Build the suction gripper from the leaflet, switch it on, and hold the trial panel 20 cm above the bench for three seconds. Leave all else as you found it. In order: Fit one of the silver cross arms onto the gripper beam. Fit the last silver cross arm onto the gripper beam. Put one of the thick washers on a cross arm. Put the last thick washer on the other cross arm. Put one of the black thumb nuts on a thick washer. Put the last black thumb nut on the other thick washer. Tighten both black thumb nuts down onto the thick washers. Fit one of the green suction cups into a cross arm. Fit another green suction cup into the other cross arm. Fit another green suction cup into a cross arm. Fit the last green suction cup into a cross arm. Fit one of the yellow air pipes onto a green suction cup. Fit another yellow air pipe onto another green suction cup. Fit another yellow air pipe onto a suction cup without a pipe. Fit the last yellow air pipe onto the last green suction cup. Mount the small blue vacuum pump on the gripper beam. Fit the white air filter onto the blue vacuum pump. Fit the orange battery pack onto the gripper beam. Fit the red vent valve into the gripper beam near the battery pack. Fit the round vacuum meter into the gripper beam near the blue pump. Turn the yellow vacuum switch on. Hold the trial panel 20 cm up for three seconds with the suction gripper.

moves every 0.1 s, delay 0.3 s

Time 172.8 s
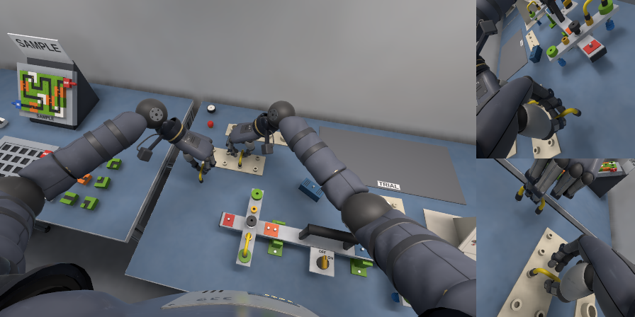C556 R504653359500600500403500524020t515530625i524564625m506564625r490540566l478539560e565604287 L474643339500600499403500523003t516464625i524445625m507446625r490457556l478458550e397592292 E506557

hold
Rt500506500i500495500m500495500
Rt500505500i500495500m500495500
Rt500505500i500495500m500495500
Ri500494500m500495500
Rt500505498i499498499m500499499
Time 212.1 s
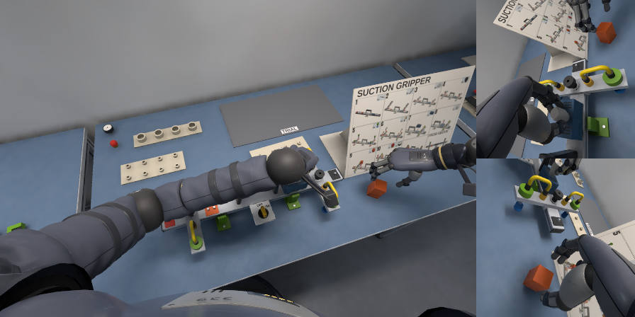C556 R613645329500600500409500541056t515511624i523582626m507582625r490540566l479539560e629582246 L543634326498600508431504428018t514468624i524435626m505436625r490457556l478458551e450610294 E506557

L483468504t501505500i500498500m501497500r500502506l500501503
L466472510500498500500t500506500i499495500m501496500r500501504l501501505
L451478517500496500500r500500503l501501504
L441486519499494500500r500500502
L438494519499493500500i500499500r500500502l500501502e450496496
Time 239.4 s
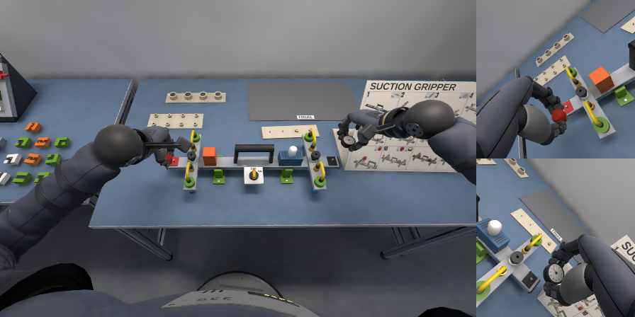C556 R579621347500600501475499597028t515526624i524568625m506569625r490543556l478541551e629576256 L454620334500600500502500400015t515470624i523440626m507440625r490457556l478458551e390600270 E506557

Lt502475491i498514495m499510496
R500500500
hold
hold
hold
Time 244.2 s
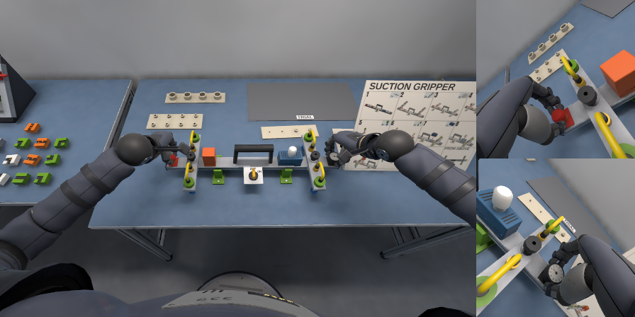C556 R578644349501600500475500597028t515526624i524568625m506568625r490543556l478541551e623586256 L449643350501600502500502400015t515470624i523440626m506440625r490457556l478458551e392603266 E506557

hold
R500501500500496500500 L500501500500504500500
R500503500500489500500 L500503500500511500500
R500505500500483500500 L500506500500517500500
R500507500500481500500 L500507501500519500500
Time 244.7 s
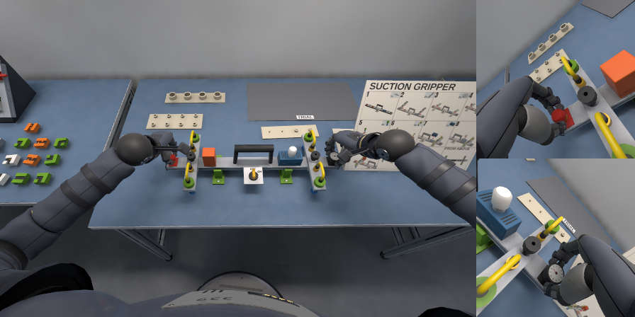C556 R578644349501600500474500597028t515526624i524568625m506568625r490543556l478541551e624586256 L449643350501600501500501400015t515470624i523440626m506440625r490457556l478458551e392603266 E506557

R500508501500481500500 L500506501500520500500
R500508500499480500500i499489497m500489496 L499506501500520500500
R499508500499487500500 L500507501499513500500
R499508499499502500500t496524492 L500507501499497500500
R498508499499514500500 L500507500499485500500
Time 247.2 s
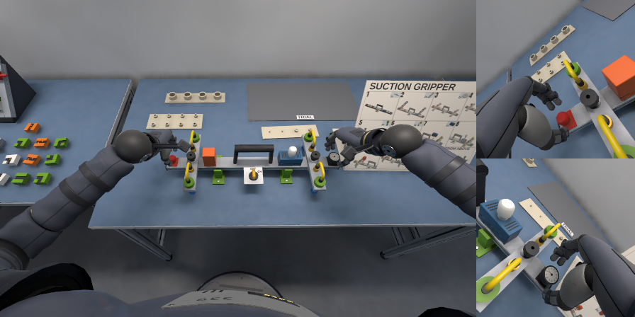C556 R576636346501600501472500596048t513515624i524578625m507578625r490540561l478540554e625583255 L449640350501600502500502400039t515481624i523427626m506428625r490460561l478460555e392604267 E506557

R459487484502473496500t500503500i500496500m500497500r500500501l500500501 Lr500500502
R457491486503473497500t500503500i500495500 Lr500500502l500500501
R456494488503474497500t500500501i500499500m500499500l500500501 L500500500r500500502
R454495490503474497500t501512497i499495499m499494498r500501498l500500498 Ll501500501
R453498492503474498500t500502500i500498500m500498500r500500499l500500499 Ll501501501
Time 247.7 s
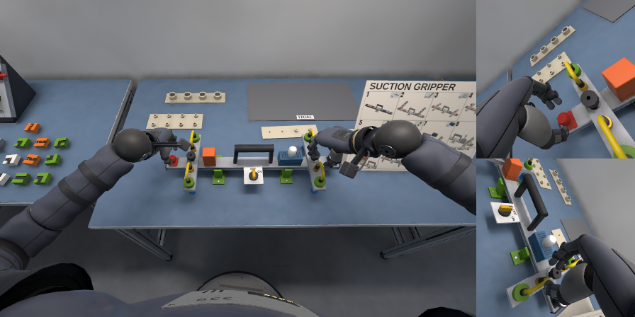C556 R557627336507600506435500576025t515527624i524568625m507568625r490540566l479539559e627580257 L449639350501600502500502400038t515480624i524426626m506427625r490460564l478460558e392603267 E506557

R454502492503473498500t500497501i500500501m500500501l500500501
R455506493504473499500r500500501l500500501
R456509496504474499500i500501500
R458514502504477500500t500499500m500501500
R460521509503481500500
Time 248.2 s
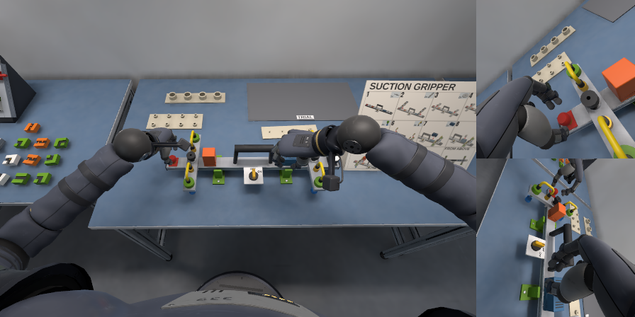C556 R533626331506599516407500536021t515529624i523566626m506565625r490540565l478539559e618585269 L449639350501600502500502400038t515480624i524426626m506427625r490460566l479461559e392603267 E506557

R469525511502487500500
R483523509501493500500
R496516505
R501507501
hold
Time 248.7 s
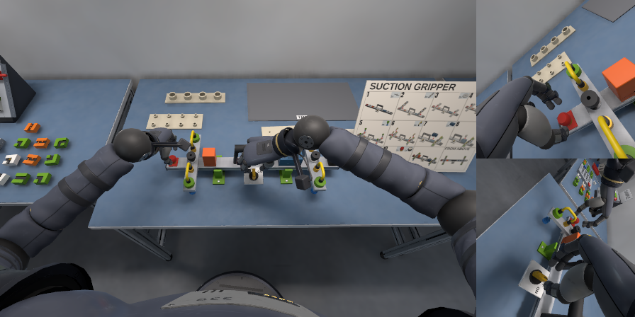C557 R513636334501598522400501502024t515527625i523566625m506566625r490540566l478539560e603591281 L449639350501600502500502400038t515480624i524426626m506427625r490460566l479461559e392603267 E506557

hold
hold
R501507498t500503500i500499500m500498500
R502514497t501510498i500496499m500495499r500500499l501500499
R503515497t500504499i500498499m500498499r499500500l501500500
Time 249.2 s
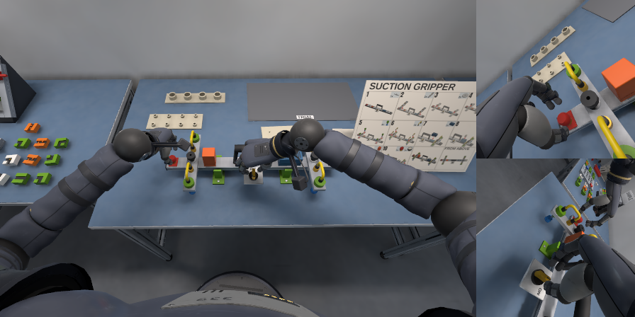C556 R512638335500597522400500501024t515527625i523566625m506566625r490540566l478539560e601592282 L449639350501600502500502400038t515480624i524426626m506427625r490460566l479461559e392603267 E506557

R502511499501500500500t501510497i500495499m500495498r500500498l500500498
R501507500t499496501i500501501m500501501r500500501l500500501
Rl500500501
Rt499493502r500500501
Rt500502501i500496500m500496500
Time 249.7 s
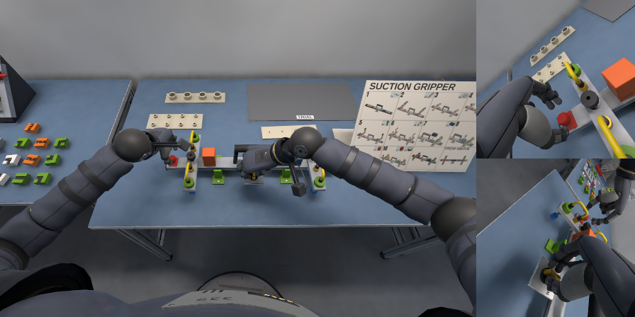C556 R513644334500597523400500501010t516536623i523562624m506562624r490540565l479539558e601594280 L449639350501600502500502400038t515480624i524426626m506427625r490460566l479461559e392603267 E506557

Rt500505500i500495500m500494500
Rt500506500i500494500m500494500
Rt500506500i500494500m500494500
Rt500505500i500494500m500494500
Rt500504499i500497499m500497499
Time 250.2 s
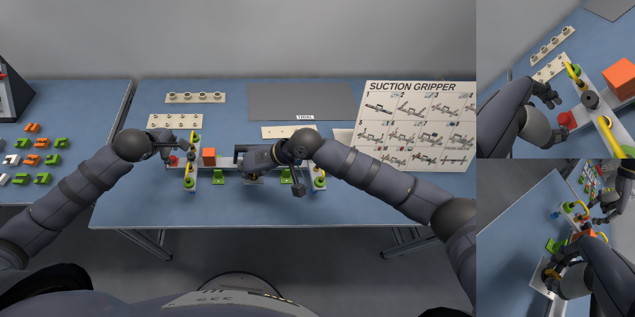C556 R513645334500597523400500501011t515534625i523560626m506559626r490540566l479539560e601594280 L449639350501600502500502400038t515480624i524426626m506427625r490460566l479461559e392603267 E506557

Rt501512495i499494497m499495496r500500498l500500498
Rt502520491i498490495m499491494r500500497l501500497
Rt503522491i497488495m499490494r500500497
Rt502514495i498491497m500493497r500500497l501501497
R501500500500500500500r500500497
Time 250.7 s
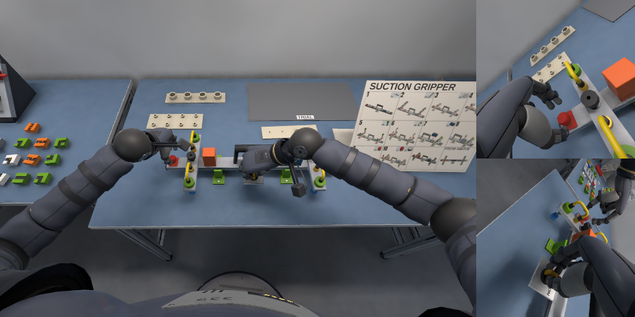C556 R513644334500597523400500501006t515537624i524558626m506557626r490540565l478539559e601594280 L449639350501600502500502400038t515480624i524426626m506427625r490460566l479461559e392603267 E506557

Rr500500497l500500498
Rr500500497l500500498
R500500500500501500500t501515494i498489496m499492496l500500498
R500500500500506500500t501516494r500501497l500501498
R501500500500512500500t502519493i497488495m499491495l500501498
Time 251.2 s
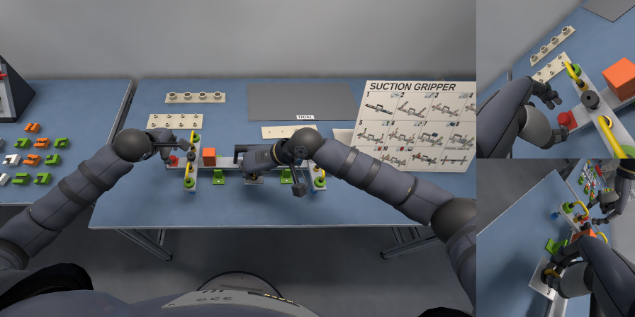C556 R513644334500597522400500501005t515537624i524559626m507556625r490540560l479540555e601594280 L449639350501600502500502400038t515480624i524426626m506427625r490460566l479461559e392603267 E506557

R501500501500518500500t502516494i498490496m499492496
R500500501500524500500t501514495m500493496r500501499l500501499
R500500501501528499500t501515494i498488496m500492496l500501499
R500501501501530499500t501518493i497487495m499491495r499501499
R501501501500531500500i497486495m499490495r499501499
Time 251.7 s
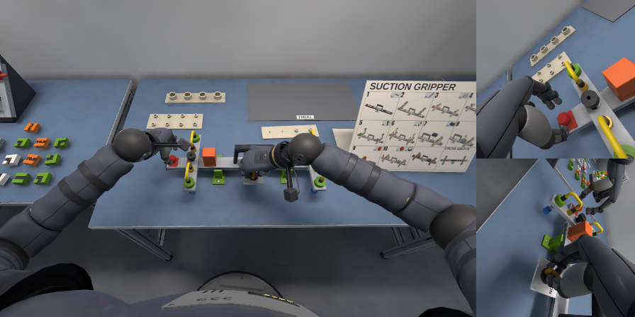C556 R513644334504598522402499521005t516538624i524559626m506556625r490541557l478541552e601596277 L449639350501600502500502400038t515480624i524426626m506427625r490460566l479461559e392603267 E506557

R501501501500531500500r500502499
R501501501500530499500
R502500500500528499500
R502500500500526499500
R501500501500524499500e477511499
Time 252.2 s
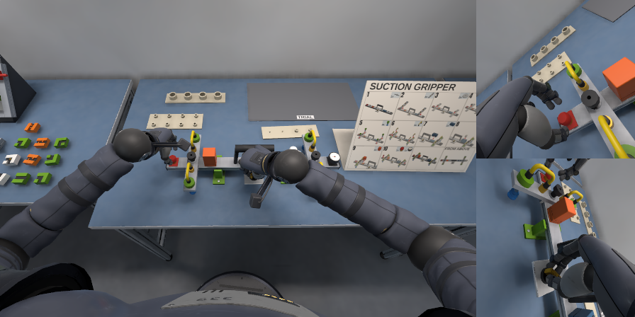C556 R513644335514598517428499569004t516538624i525559626m507556625r490543556l478542551e594607271 L449639350501600502500502400038t515480624i524426626m506427625r490460566l479461559e392603267 E506557

R501500501500521499500
R502500500500517499500
R502500500499510499500t504519492i496488495
R502500500499504499500
Rt507519492m498488494
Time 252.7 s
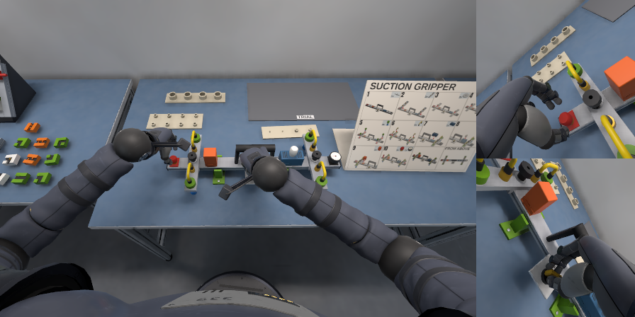C556 R513644335520598509464499593005t513538624i525557626m507557625r490543556l478542551e582614268 L449639350501600502500502400038t515480624i524426626m506427625r490460566l479461559e392603267 E506557

hold
Rt506515495i497491497m499491496
R502499500t502505499i499497499m501497499
Rt500499500i500501500m501501500
Rt500498500i500502500m501502500
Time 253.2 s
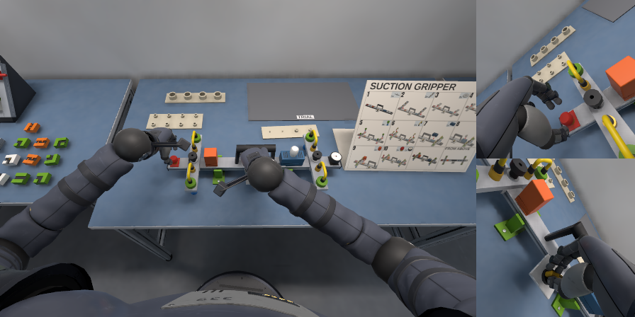C557 R513644335520598507470499595006t512537624i525557626m506558626r490543556l478542551e579615267 L449639350501600502500502400038t515480624i524426626m506427625r490460566l479461559e392603267 E506557

R501498500t500497500i500503500m500503500
R500492499t500496500i500504500m500504500
R498486497t501492500i500508500m500508499r500498504l500498504
R498482492t502493500i499506500l500499503
R499479489m499507500r500498507l501498505
R504478492500501501500r500499504l500500503
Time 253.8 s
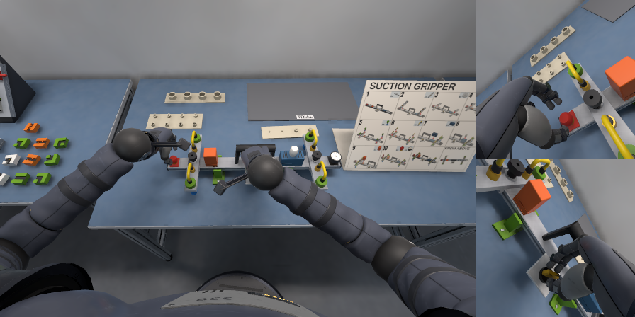C556 R514642334521597507470500595014t512533624i525562626m507562626r490543556l478542551e579615268 L449639350501600502500502400038t515480624i524426626m506427625r490460566l479461559e392603267 E506557

R510477498499502502500t501499500m499500500r500500504l500500503
R519471506498504505500m500498500r500500502l500500502
R523466514498507508500r500500502
R519467526497509510500r500500502l501500501e503489515
R509474535497510510500l501500501e494488521
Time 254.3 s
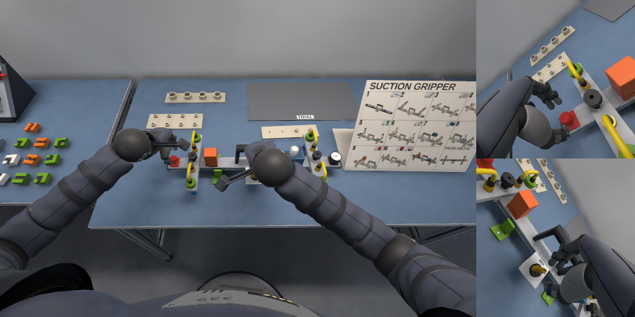C556 R516631332519598506472499596026t515527624i524567626m506569625r490541563l478540557e580614269 L449639350501600502500502400038t515480624i524426626m506427625r490460566l479461559e392603267 E506557

R492488533498509509500r500499501
R480501525499506507500l500499501e484495516
R480509514500503504500e493494512
R486511506e498497505
R494508501e499500500
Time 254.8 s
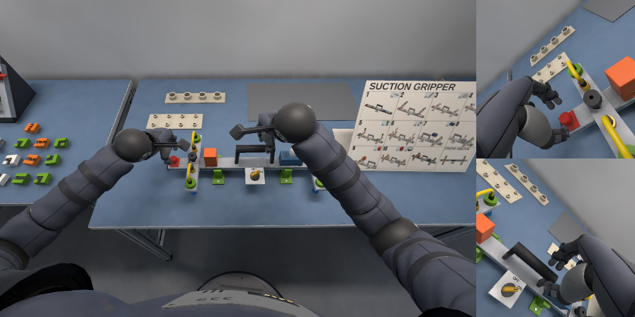C557 R519619345502600500488500599026t515526624i524567626m506568625r490540566l479540559e578609277 L449639350501600502500502400038t515480624i524426626m506427625r490460566l479461559e392603267 E506557

R498503499
hold
hold
hold
Rt500496501i500506501m500502500r500500501
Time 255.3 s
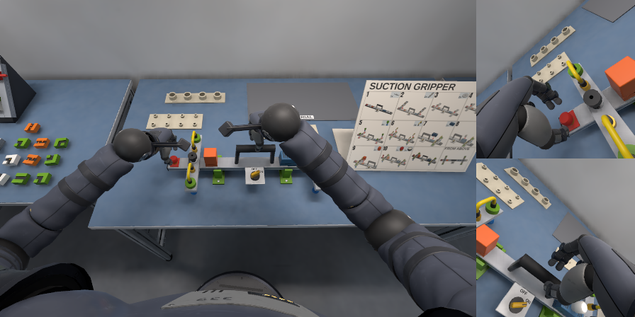C556 R514622348500600500489500599026t515526624i524567626m506568625r490540566l479539559e576608280 L449639350501600502500502400038t515480624i524426626m506427625r490460566l479461559e392603267 E506557

Rt500484502i499518502m500512502r499499514l501498505
Rt500471501i498529501m499522503r498511539l501501526
Rt500468498i497528498m498527501r495545552l497524546
R500500500500501500500t500477497i498520496m498525498r498567537l492560537
Rm499517497r500548514l492561514
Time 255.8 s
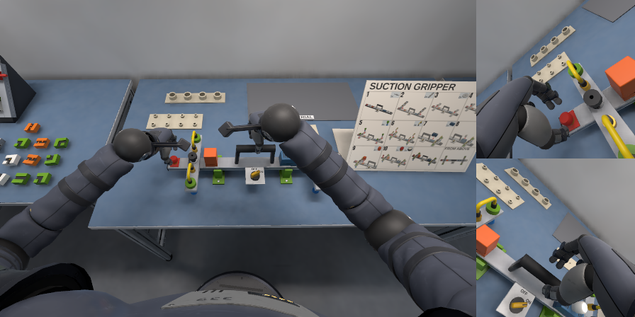C556 R514622348500600500489500599046t515516626i524580628m506575627r490538576l479537563e576608280 L449639350501600502500502400038t515480624i524426626m506427625r490460566l479461559e392603267 E506557

Rr501524500l496535498
Rr500509499l500512496
Rl501504498
R501501500t500512501i500493501m500492500r500492499l501498501
R501503500t500516501i500488501m500488500r500489500l501490504
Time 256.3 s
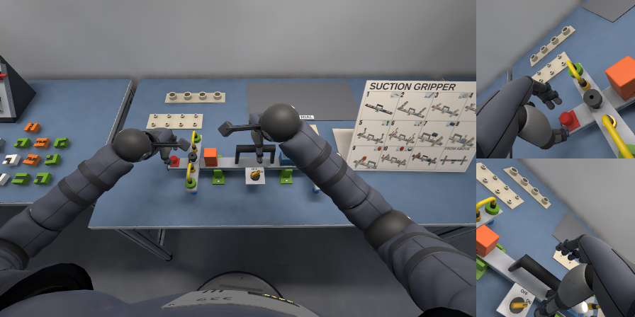C556 R514622348500600500490500599096t515488623i521606624m504606625r488603622l471600605e576608280 L449639350501600502500502400038t515480624i524426626m506427625r490460566l479461559e392603267 E506557

R502504501500499500500t500515500i500487500m500488500r500489500l500490504
R502504502t500512500i500488500m500488500r500488500l500492503
R502504502t500514500i500488500m500488500r500489500l500489502
R502504501t500508500i500487500m500488500r500489500l500487501
R502507501t500505500i500489500m500488500r500489500l500495500
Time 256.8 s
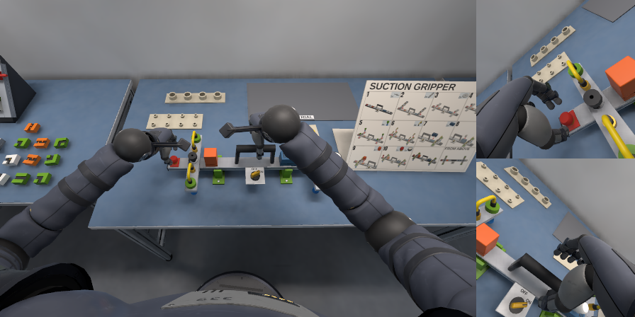C556 R515624349500600501489500599073t515505624i521592625m504593625r487594622l472592608e576608279 L449639350501600502500502400038t515480624i524426626m506427625r490460566l479461559e392603267 E506557

R502513501t500503500i500495500m500495500r500495500l500497499
R502519500i500497500m500496500r500495500l500498500
R501520499t500499500i499500500m499500500
R501515499t501506500i500495500m500497500
R500508500t500502500i500499500m500499500
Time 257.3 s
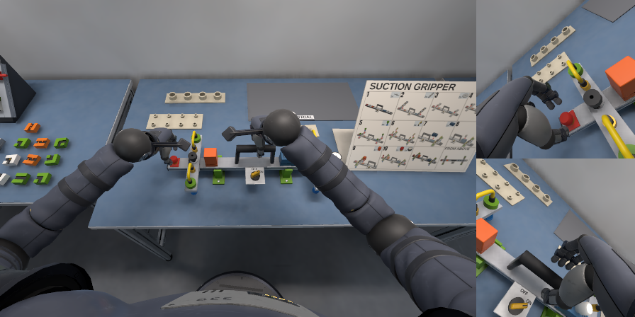C556 R516628349500600500489500599046t515516624i521576625m504577625r487578622l473580609e577609278 L449639350501600502500502400038t515480624i524426626m506427625r490460566l479461559e392603267 E506557

Rt500507500i500497500m500498500
Rt500499500i500502500m500501500
Rt500504500i500495500m500495500r500494500l500496500
Rt500504500
Ri500495500m500495500r500494500l500496500
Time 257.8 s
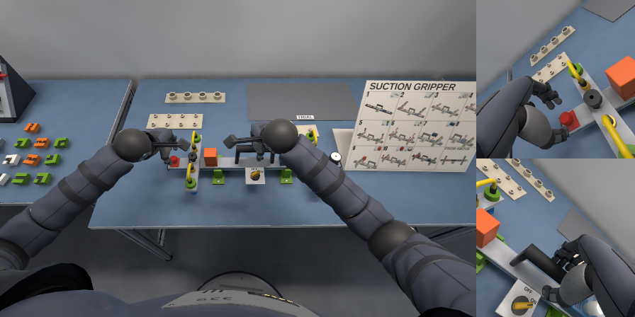C556 R516634349500600500489500599038t515521624i521573625m504575625r487576622l472578609e578611275 L449639350501600502500502400038t515480624i524426626m506427625r490460566l479461559e392603267 E506557

Rt500504500i500495500m500495500r500494500l500496500
Rt500504500i500495500m500495500r500494500l500495500
Rt500504500i500495500m500495500r500494500l500495500
Rt500504500i500495500m500495500r500494500l500495500
Rt500504500i500495500m500495500r500494500l500494500
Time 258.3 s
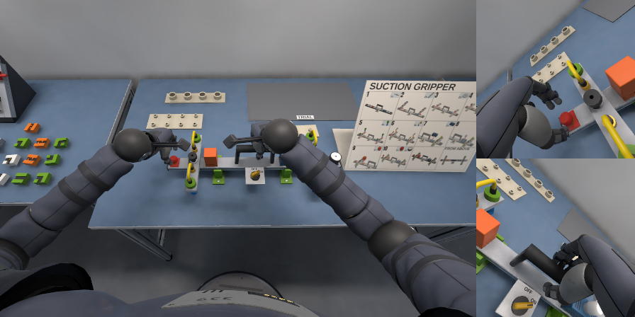C556 R516634349500600500489500599027t515525624i521567625m504568625r487567622l472572609e578611275 L449639350501600502500502400038t515480624i524426626m506427625r490460566l479461559e392603267 E506557

Rt500504500i500495500m500495500r500494500l500494500
Rt500504500i500495500m500495500r500494500l500494500
Rt500504500i500499500m500495500r500494499l500494500
Rt499500500m500495500r500499499l501494500
Rm500495500l501494500
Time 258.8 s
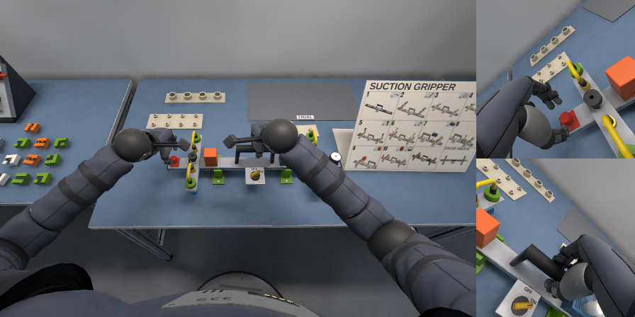C556 R516634349500600500489500599013t515531624i521560626m504560625r487558622l472563610e578611275 L449639350501600502500502400038t515480624i524426626m506427625r490460566l479461559e392603267 E506557

Rm500495500l501499499
Rt501509498i500495499m500499499r500498499l501497499
Rt502524492i499488496m500497497r501497499
Rt504535484i499482492m501493495r501495498
Rt505537481i499480491m501491495r501494498l501496499 L496499497
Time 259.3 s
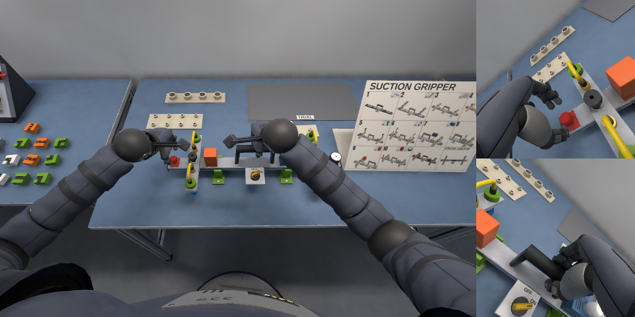C557 R516634349500600500489500599010t515531625i521559626m504554626r487557622l472558610e578611275 L449639350501600502500502400038t515480624i524426626m506427625r490460566l479461559e392603267 E506557

L489497491
R500494500t504534483l501495498 L478494482
R499488500l501494498 L467491474
R499482500 L461489470
R498476500t504535482m500492496l501496499 L461488468
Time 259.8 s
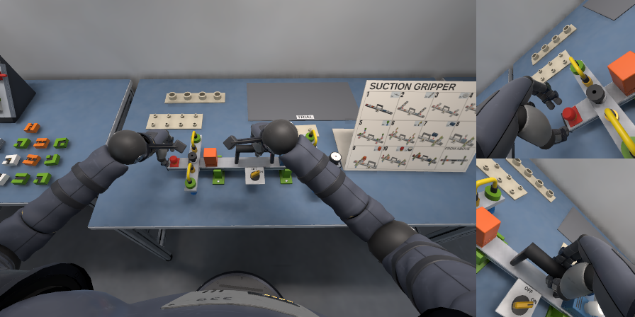C557 R516634349500600500488500599002t516537623i521556625m505552624r488555621l472558610e578611275 L446638347501600502500502400038t515480624i524426626m506427625r490460566l479461559e390602265 E506557

R499474499 L467489471
R499470499 L475492477e476454482
R500471500i499479490 L485496486e485467491
R499474499 L494498494e494485497
R500478498
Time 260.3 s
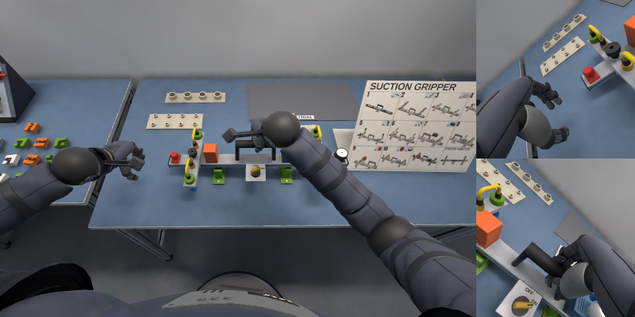C557 R516627349500600500489500599003t517537623i521558625m504552624r488554621l472557609e577610277 L427633333501600502500502400038t515480624i524426626m506427625r490460566l479461559e372582250 E506557

R499476498
R500478498
R500479498t501531483i504476490m501492496
R500483499500499500500
hold
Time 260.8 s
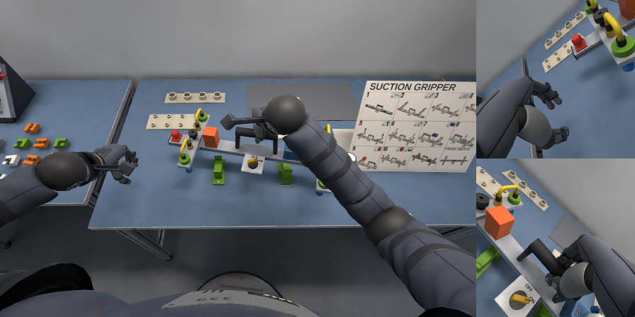C557 R515617348500600500489500599001t519539623i516559625m504552624r488552620l472554609e576607281 L425633330501600502500502400038t515480624i524426626m506427625r490460566l479461559e367573247 E506557

hold
hold
Rt501532483i500478490l501497499
hold
R500494498
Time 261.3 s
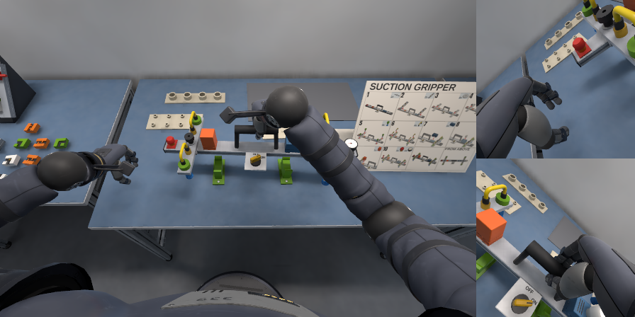C557 R515613349500600500488500599001t518539623i519558625m504552624r488553621l472556609e575605283 L425633330501600502500502400038t515480624i524426626m506427625r490460566l479461559e368573247 E506557

R500493497t499532483i496480492m500494496 L500499497
hold
hold
Ri493483493 L500499498
hold
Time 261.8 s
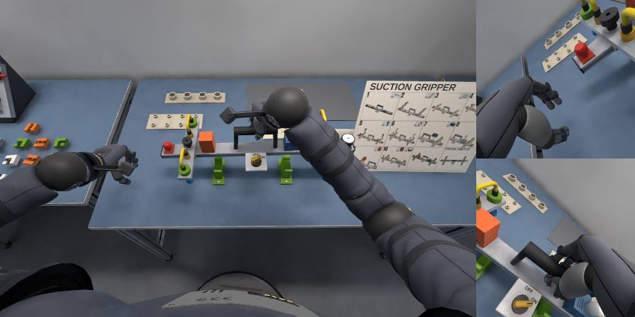C557 R515613348500600500488500599001t519537623i526557625m504551624r488553621l474558609e575605283 L425633330501600502500502400038t515480624i524426626m506427625r490460566l479461559e368573247 E506557

Ri495482492 B501500501
Ri499479490l502495498 B508500509
B521500526
R498495501 L499500500 B535501544
Rt497531484i498477490l500501500 L498502503 B544502556
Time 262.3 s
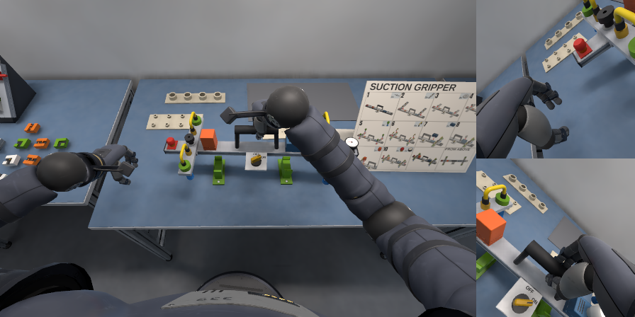C557 R516613348500600500488500599001t518539623i520559626m504551624r488552620l472555609e575605283 L425633330501600502500502400038t515480624i524426626m506427625r490460566l479461559e367573247 E506557

R496497505 B546503558
B541502550
B530501535
R502491492i495481492m501494497r500496498 B514500516
R504491492 L502496494
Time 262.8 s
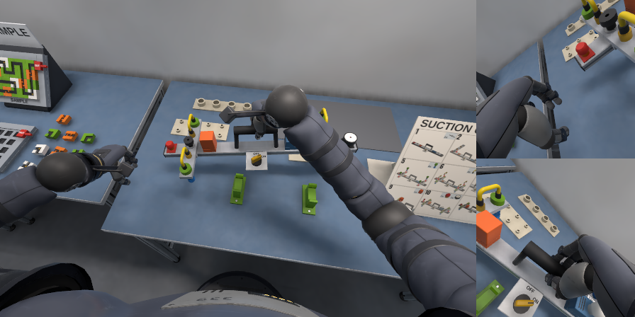C557 R515614348500600499489501599001t518538623i524558625m504551623r488553621l473559609e576605278 L424633329501600501500501400038t515480624i524426626m506427625r490460566l479461559e367573246 E506557

hold
Rt504531484i504480492r501494498l504494498
Ri504478490r501496499l503497499
L499501501
Ri504476489l499502501
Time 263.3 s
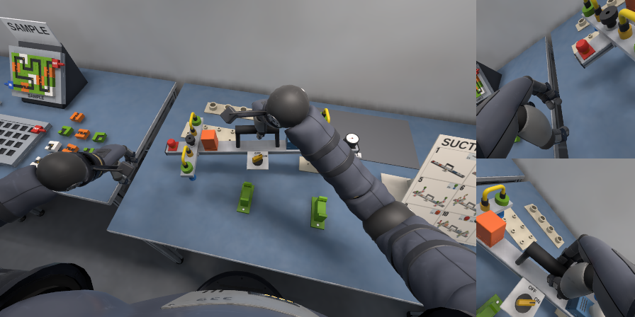C556 R515613349500600500488500599000t516540623i516558625m504551624r487552620l472557609e575605284 L424632330501600502500502400038t515480624i524426626m506427625r490460566l479461559e367573248 E506557

hold
hold
Rt499529485i502478490r500496498l500498499
hold
R505495501
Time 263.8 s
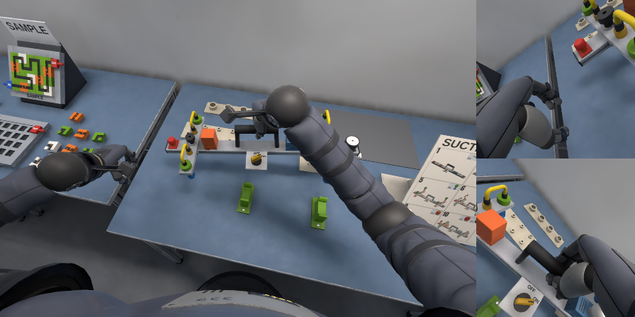C557 R515613348500600500489500599000t517540622i518558625m504551624r488551621l473558609e575605283 L425633330501600502500502400038t515480624i524426626m506427625r490460566l479461559e367573247 E506557

R512495503
R520495506
R525495509
R529497512500501500500
R531498514
